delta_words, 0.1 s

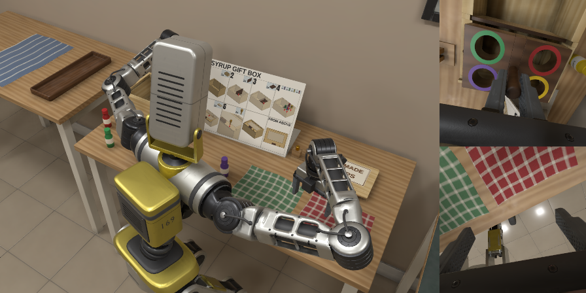R 273 959 815, 0 100 0, 68 0 -73, 110. L -193 977 1469, 0 100 0, 51 0 86, 17. Base. Camera 1150, 0 67 74, 100 0 0

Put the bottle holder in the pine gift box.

R right 0 L down 8 close 17 B500500500
